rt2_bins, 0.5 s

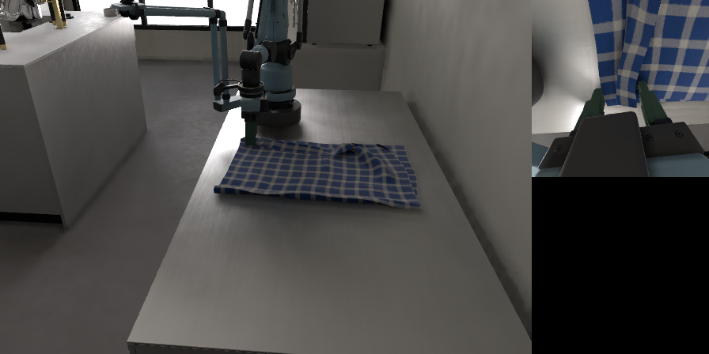R 97 -177 22, -3 1 -100, 75 -66 -3, 55. Camera 1011 -885 540, -67 56 -49, 64 77 0

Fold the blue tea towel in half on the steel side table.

0 127 129 133 133 137 127 127
